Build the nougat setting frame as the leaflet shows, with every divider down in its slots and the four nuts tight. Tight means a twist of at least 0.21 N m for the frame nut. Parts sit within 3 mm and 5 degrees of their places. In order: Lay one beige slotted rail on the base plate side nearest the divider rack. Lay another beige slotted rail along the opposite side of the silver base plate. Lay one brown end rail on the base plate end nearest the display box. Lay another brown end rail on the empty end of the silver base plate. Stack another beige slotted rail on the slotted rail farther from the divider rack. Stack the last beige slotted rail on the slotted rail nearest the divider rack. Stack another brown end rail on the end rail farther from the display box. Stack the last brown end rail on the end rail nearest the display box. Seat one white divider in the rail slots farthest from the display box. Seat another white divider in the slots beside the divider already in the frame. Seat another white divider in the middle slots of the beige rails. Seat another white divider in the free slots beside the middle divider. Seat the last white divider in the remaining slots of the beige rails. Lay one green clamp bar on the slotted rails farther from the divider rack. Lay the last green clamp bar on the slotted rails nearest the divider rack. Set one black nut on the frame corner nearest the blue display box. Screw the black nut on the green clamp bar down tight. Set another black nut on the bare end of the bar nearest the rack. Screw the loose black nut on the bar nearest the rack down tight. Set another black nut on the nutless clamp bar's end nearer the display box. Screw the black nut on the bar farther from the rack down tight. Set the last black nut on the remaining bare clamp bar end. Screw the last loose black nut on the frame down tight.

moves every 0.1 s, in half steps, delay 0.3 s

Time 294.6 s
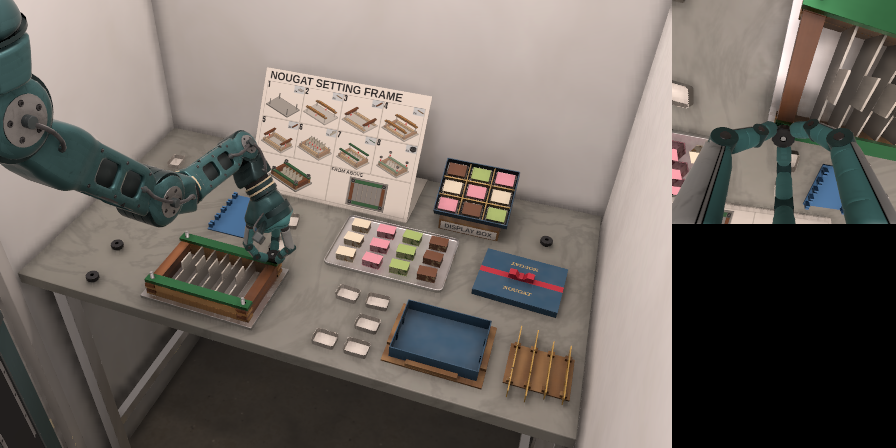C539 R466739515500600500421500561021t500482652i515509651m483510652e424664468

Rt500499500i500500501m500500501
Rt500499500i501500500m499500500
Rt500499499i501501499m499500499
Rt500498500i501501499m499500499
Rt500495500i506503500m496502499
Rt500494501m496503500
Ri505503501
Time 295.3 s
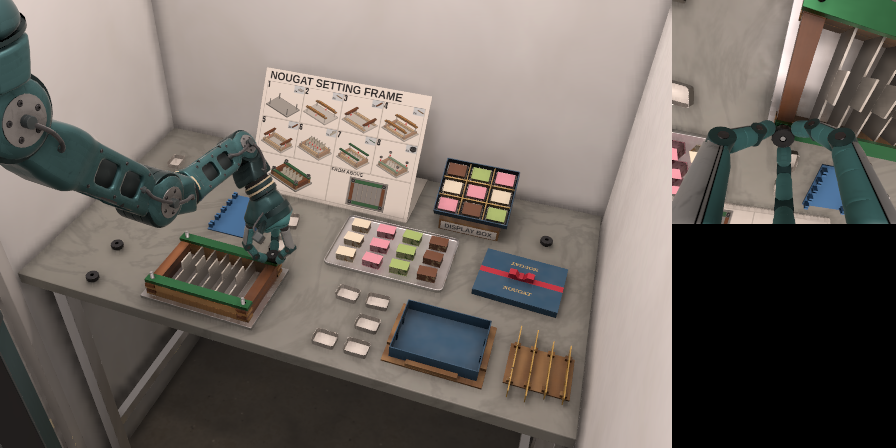C539 R466738515500600500420500560026t500479652i517510651m480512653e424665467

Ri503502501m499501500
hold
R500488500
R500476500
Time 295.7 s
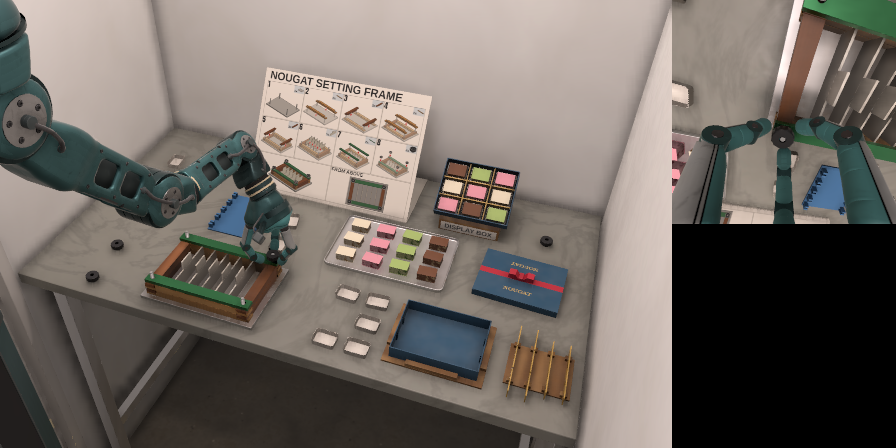C539 R465738515500600500420500560037t500473653i523513652m476514652e424665467

R496472501
R489476501
R473482507500496500500
R452488513500490500500
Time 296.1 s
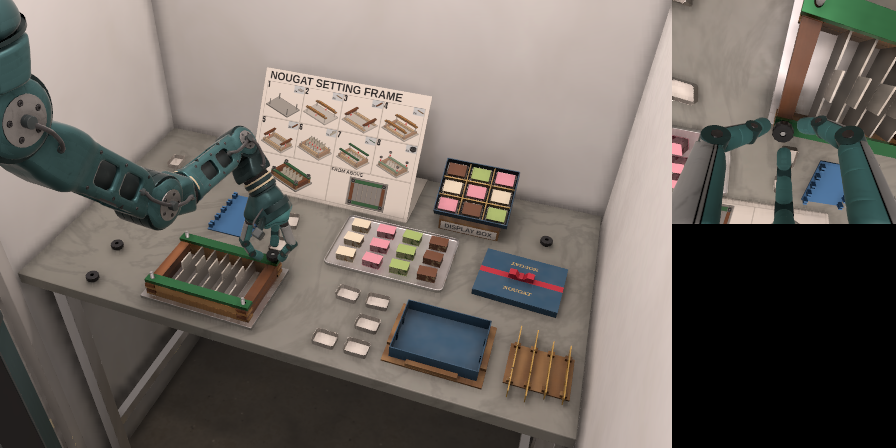C539 R465734515500600501420500560038t500473653i523514652m476514652e423666466

R432492519500474500500
R417496521500458500500
R407498525500444500500
R403502526500436500500
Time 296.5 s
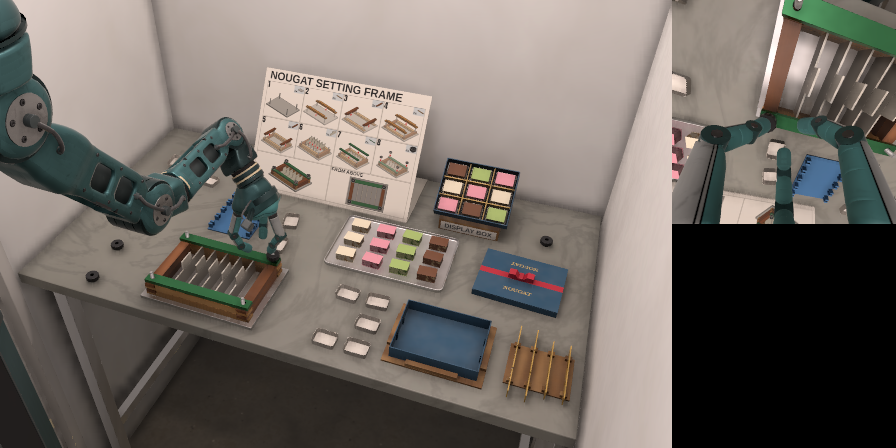C539 R456731518500600501415500552038t500473653i523514652m476514652e418668465

R403502526500432500500
R403500526500430500500
R401500525499430502500
R398500526499430502500
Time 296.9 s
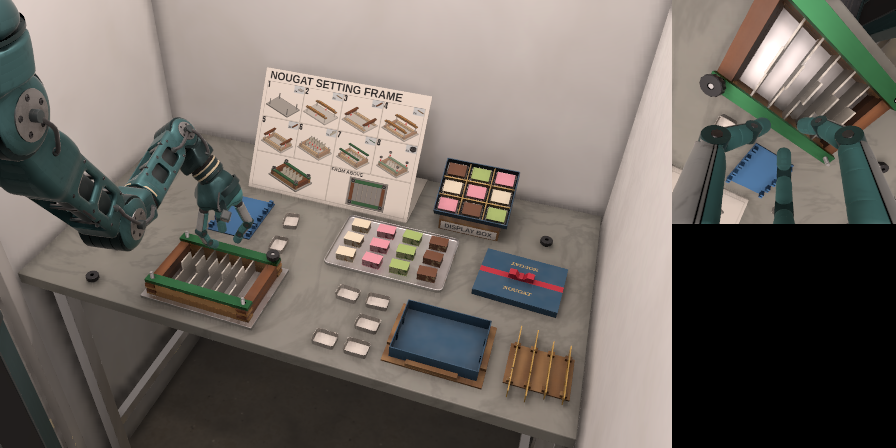C539 R435731523501600500400501509038t500473653i523514652m476514652e407673459

R401502525502430501500
R401502525502430501500
R403500526499432502500
R404498528499432502500
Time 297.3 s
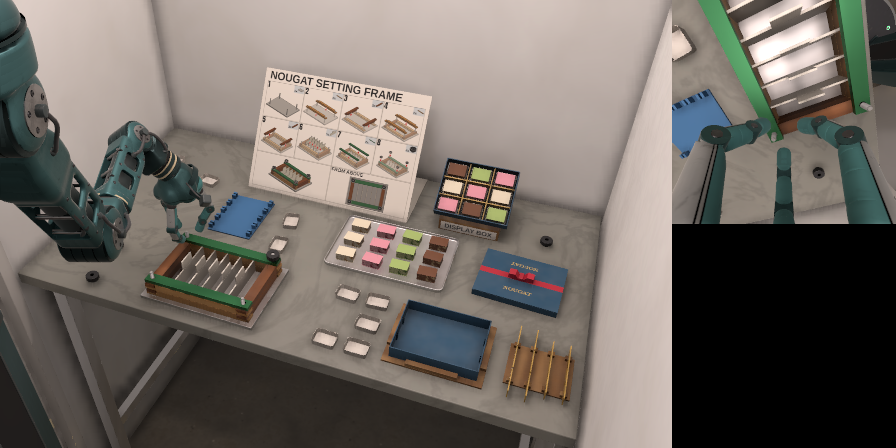C539 R413731529501600500410501457038t500473653i523514652m476514652e399676455

R413500526501438502500
R423502521501448502500
R435504516499460502500
R440510514499470502500
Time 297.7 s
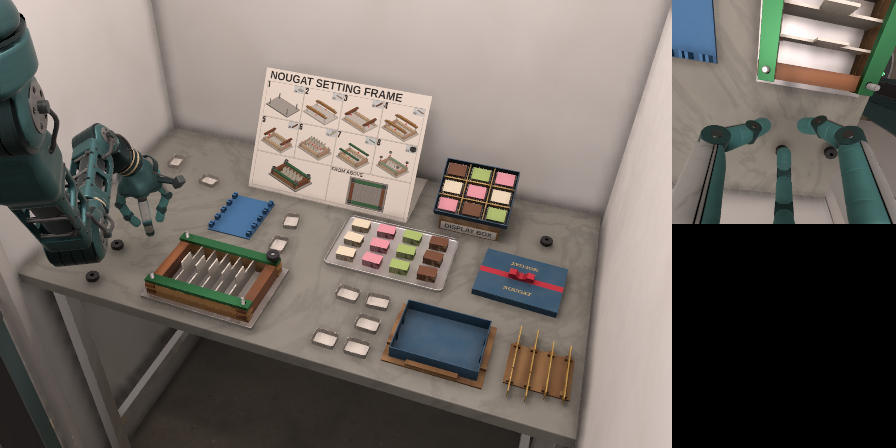C539 R393731534501600500441500419038t500473653i523514652m476514652e394675455

R444518515502480501500
R450524513502488501500
R469524507
R487522502
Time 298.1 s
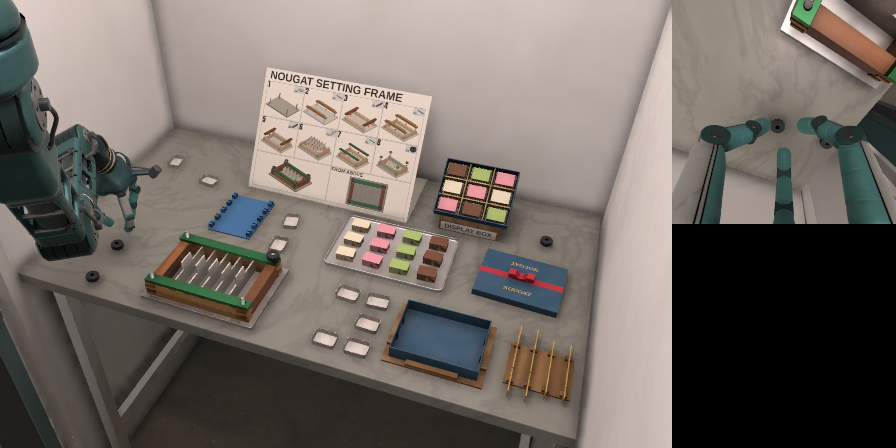C539 R379734538500600500463500407038t500473653i523514652m476514652e390673458

R496514501
hold
hold
hold
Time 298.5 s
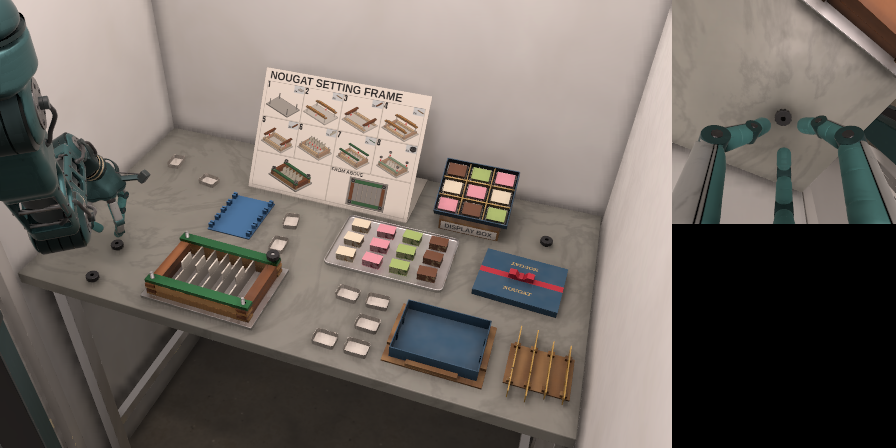C539 R375738539500600500465500406038t500473653i523514652m476514652e388672460

R500512500
R500524500
R500536500
R500544500
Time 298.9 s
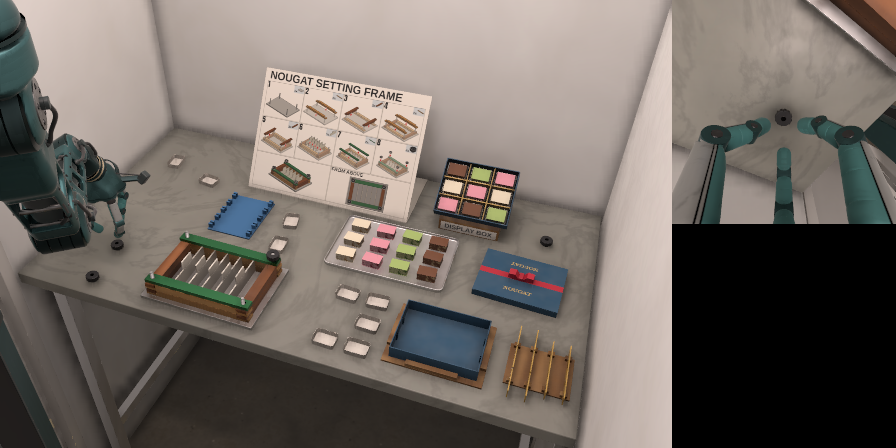C539 R375739539500600500465500406038t500473653i523514652m476514652e388672460

R500540500
R500528500
R500518500
R500516500
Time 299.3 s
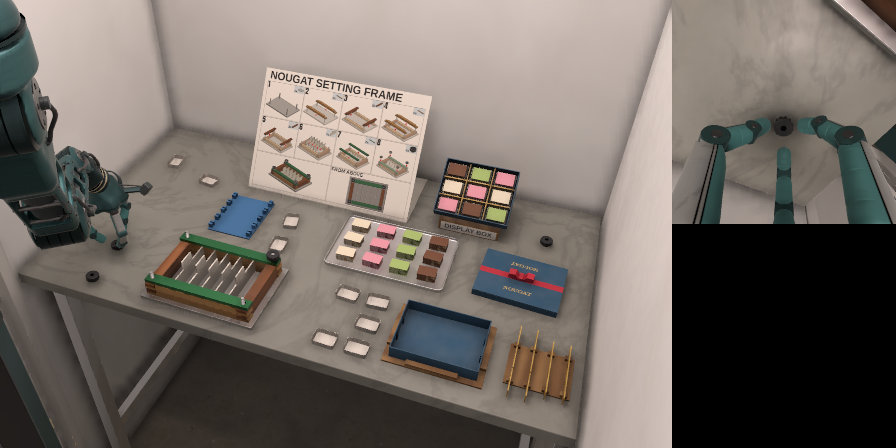C539 R375748539500600500465500406038t500473653i523514652m476514652e387671462

hold
hold
R501500498
hold
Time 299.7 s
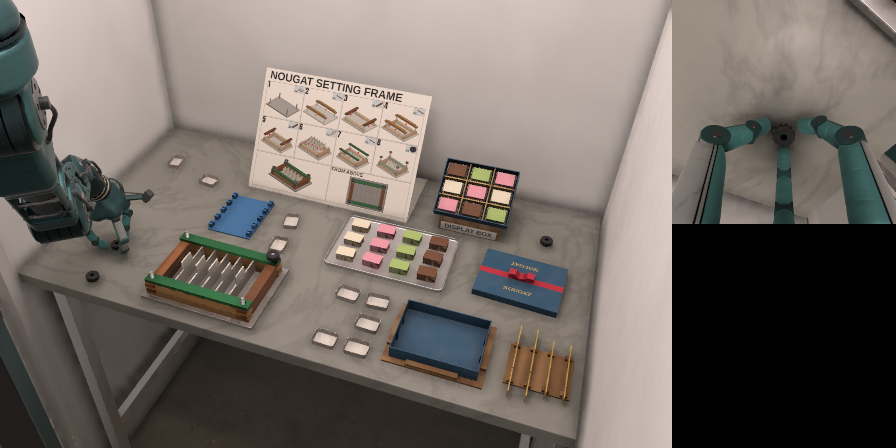C539 R375751539500600500465500406038t500473653i523514652m476514652e387670464

Rt500503500i498499500m502499500
Rt500509500i493496500m507496500
R500500500t500511500i490494500m510494500
Rt500505500i495497500m509495500
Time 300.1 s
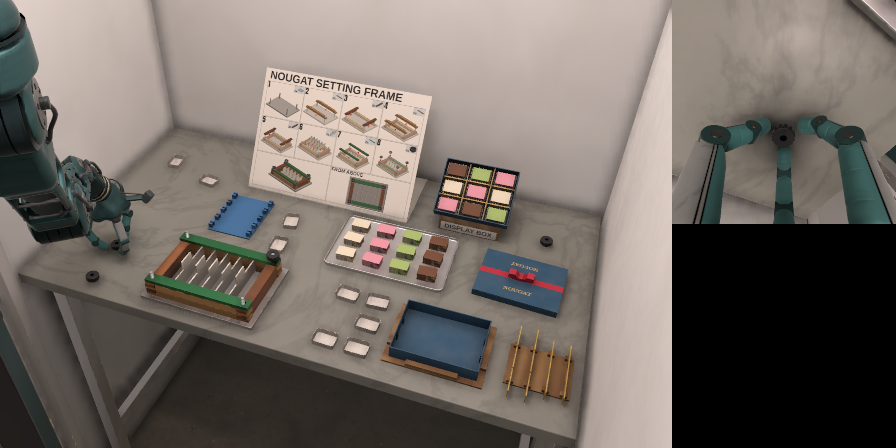C539 R375751539500600500465500406037t500474653i523513653m476514652e387670463

Rm501500500
Rt500504498i495497497m504498497
Rt500507497i492495496m507496496
Rt500506498i494496497m506496497
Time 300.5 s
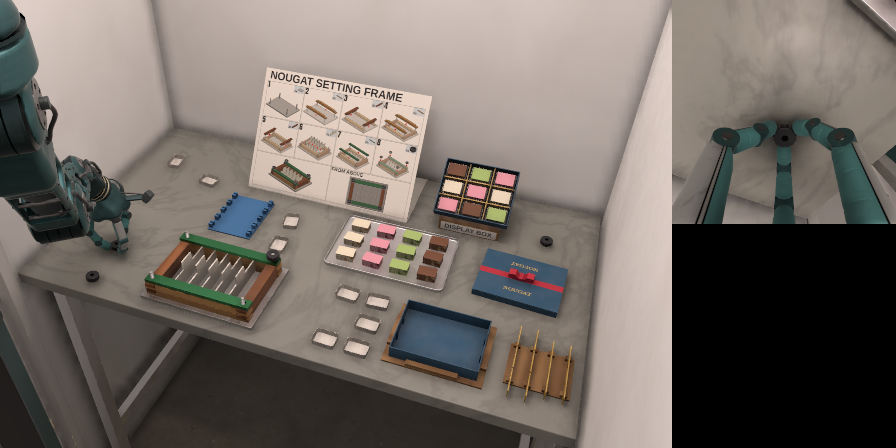C539 R375751539500600500465500406024t500480653i518510653m482510653e387670463

R500498500t500505498
R500486500i494496497
R501472498
R504454499
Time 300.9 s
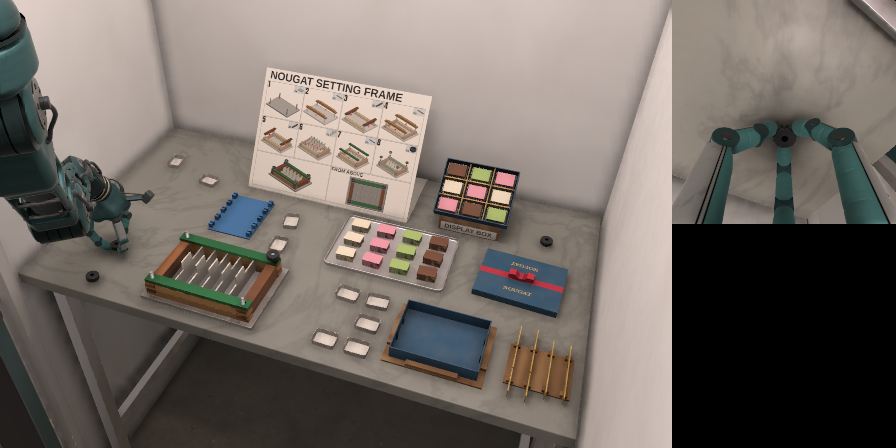C539 R375751539500600500465500406023t500482653i517510653m482511652e387670463

R510442501m507496497
R519442499t500506497i493496496
R526446497i492495496m508495496
R537454494t500507497
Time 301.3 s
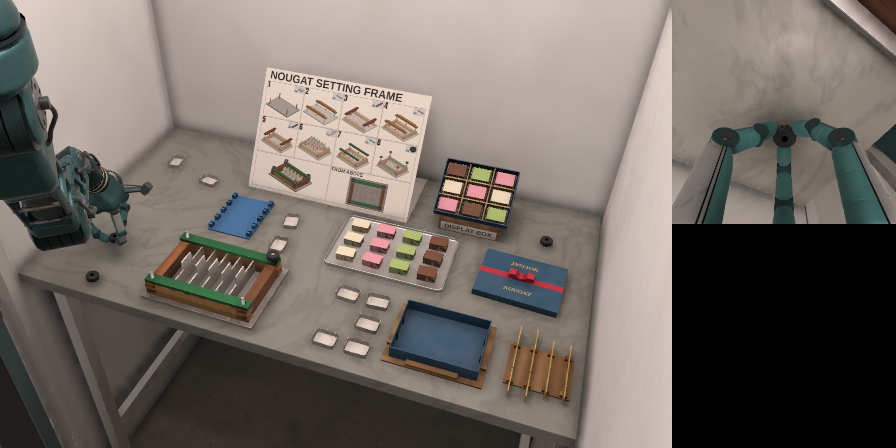C539 R376742539500600501465500407023t500481653i517510653m482510652e388672460

R550460494
R567470493
R579480492
R591490489498502499500
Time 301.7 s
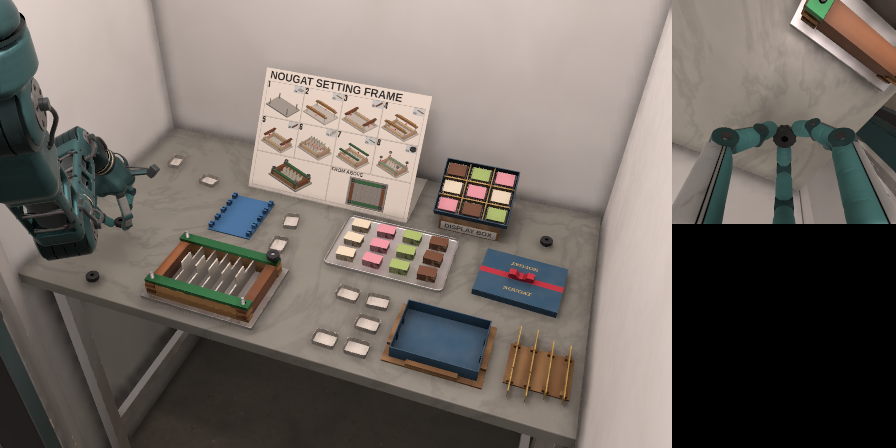C539 R384732538500600501465501406023t500482652i517510652m482510652e392674457

R598496487
R593500490
R583500493
R562500495
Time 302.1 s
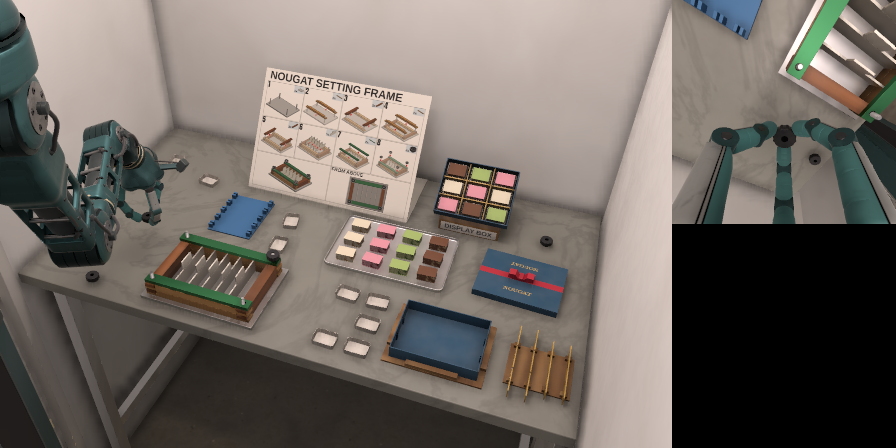C539 R403729536500600500464500407023t500482652i517510652m482510652e399676454

R538498497
R517498499
hold
R500500500
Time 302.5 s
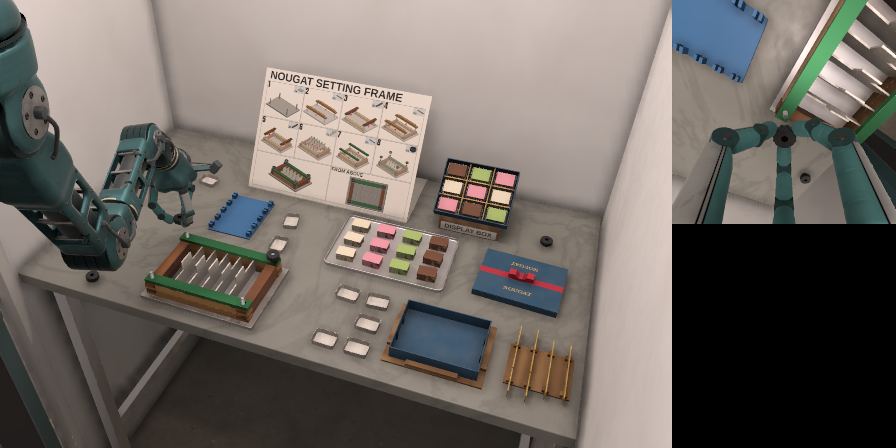C539 R416729535500600500464500407023t500482652i517510652m482510652e404677453

hold
R500502500
R502512501
R502522501501500502500
R502526501
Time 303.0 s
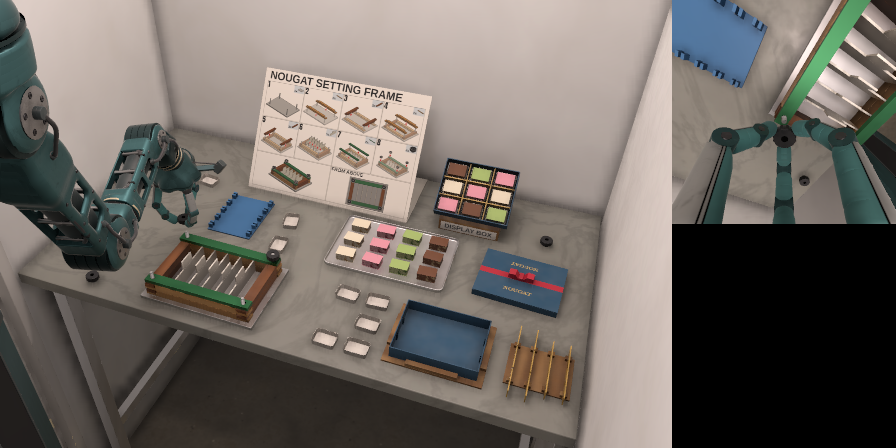C539 R417729535500600500464500407023t500482652i517510652m482510652e404677453

R500524500
R500518500
R500510500
R501508498
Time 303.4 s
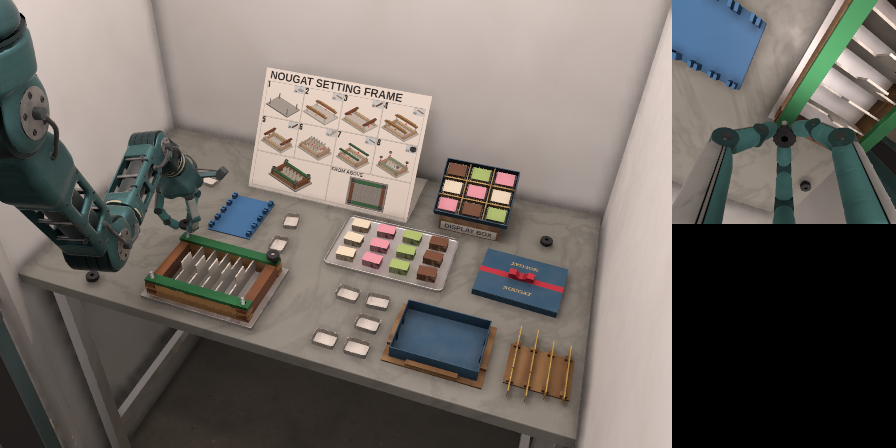C539 R417734535499600500464500407023t500482652i517510652m482510652e404677453

R500508500
R500506500
hold
hold
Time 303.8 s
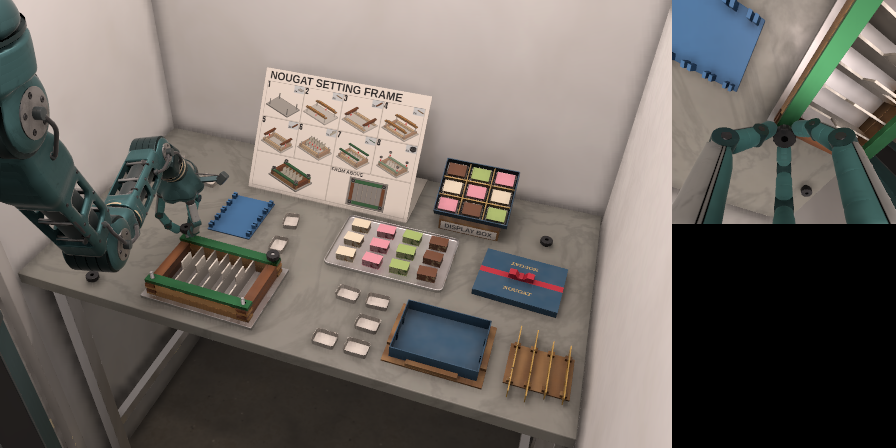C539 R417736535499600500464500407023t500482652i517510652m482510652e404677453

hold
R500504500
R500508500
R498508499
R498506501
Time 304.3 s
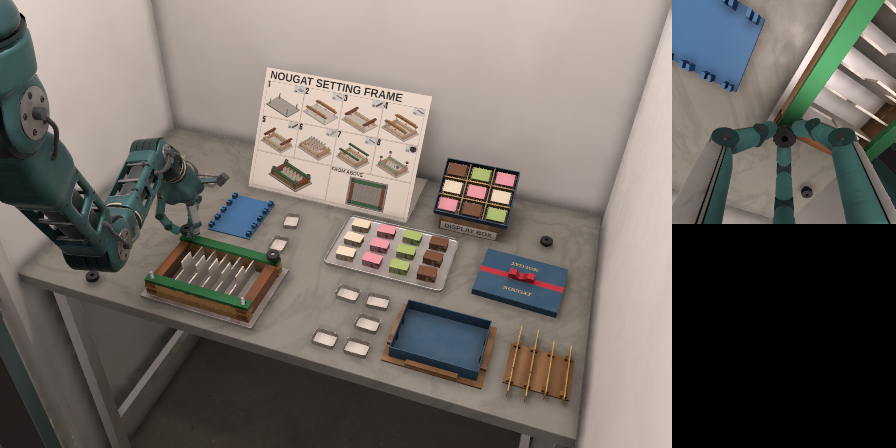C539 R417737535499600500464500407023t500482652i517510652m482510652e404677453

hold
R500504500500506500500
R500504500500540500500
R498504499498578501500
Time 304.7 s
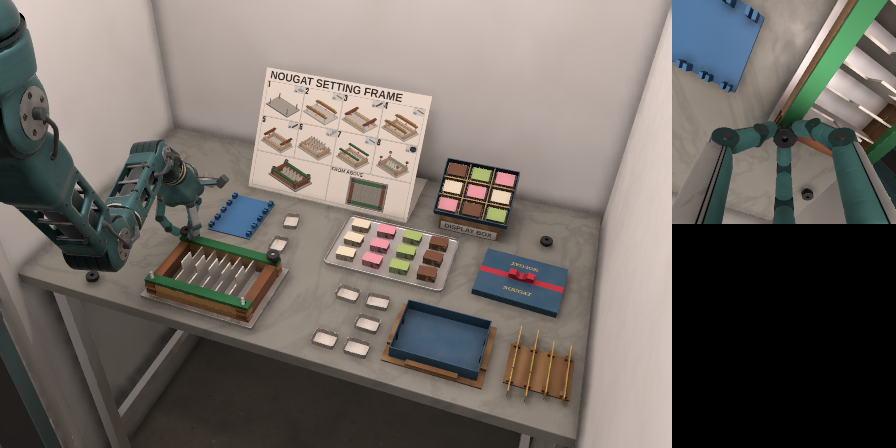C539 R417738535499600500464500407022t500482652i517510652m482510652e404677453

R498506499498598501500
R498506499500602500500
R500504500501574498500
hold
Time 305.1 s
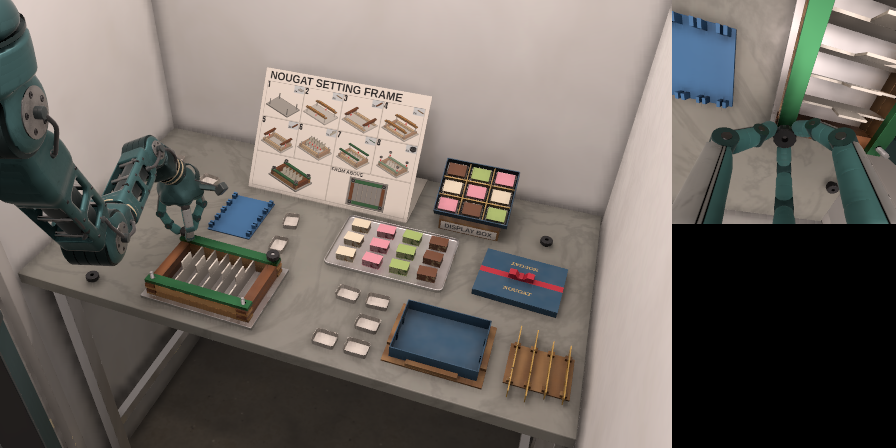C539 R417738535498600500425499434022t500482652i517510652m482510652e402675457

hold
hold
R500500500
hold
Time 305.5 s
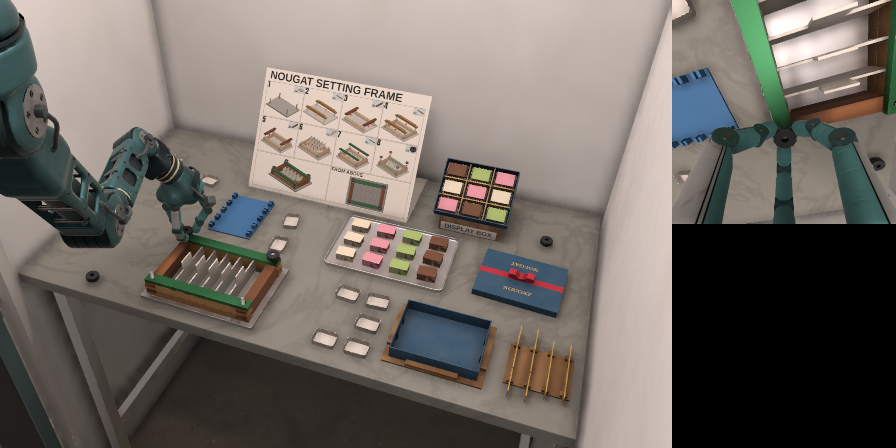C539 R417738535499600501408500461022t500482652i517510652m482510652e401672462

hold
hold
R500500500
hold
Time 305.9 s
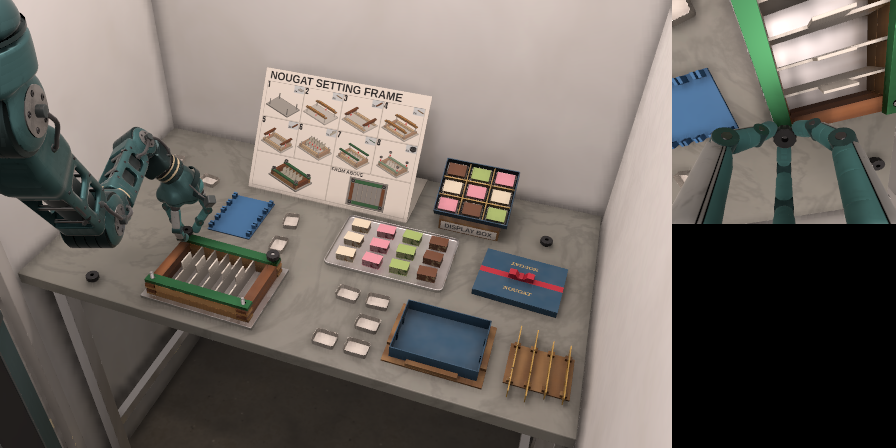C539 R417738535499600501408500461022t500482652i517510652m482510652e401672462

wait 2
Rt500505498i493496497m506496497
Rt500502499i497499499m502498499
Rt500499500i501500500m499500500
Rt500499500i501501500
Rt500498500i502501500m499501500
Rt500498500i502501500m498501500
Rt500494500i504502500m495503500
Rt500489500i509505500m491505500
Rt500489500i509505500m491505500
Rm495503500
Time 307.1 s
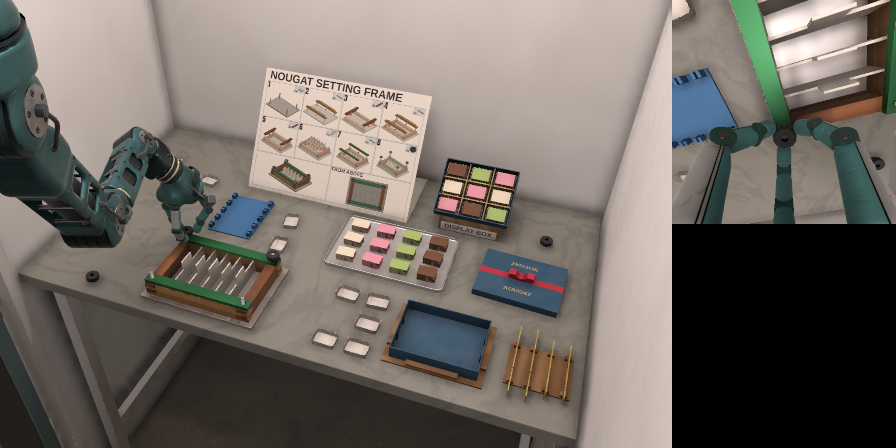C539 R417738535499600501408500461028t500479653i520511652m480512652e401672462

hold
hold
R502500501
R520500510498502499500
